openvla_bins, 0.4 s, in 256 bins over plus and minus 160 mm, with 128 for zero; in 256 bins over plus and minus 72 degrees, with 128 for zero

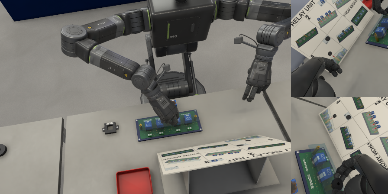R 93 84 945, 8 54 84, 71 56 -43, 20, tips 13 28 124, 23 62 125, 6 64 125, -10 43 56, -22 42 51. L 409 -29 931, 7 54 84, 29 -82 50, 67, tips 15 -6 124, 24 -88 125, 7 -88 126, -10 -40 66, -21 -39 60. Base. Camera 923, -8 -53 -84

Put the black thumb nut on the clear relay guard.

128 129 127 133 164 185 14 128 128 128 128 128 128 128 128 128 128 128 128 128 128 128 128 128 128 128 128 128 179 128 128 128 128 128 128 128 128 128 128 128 128 128 128 128 128 128 128
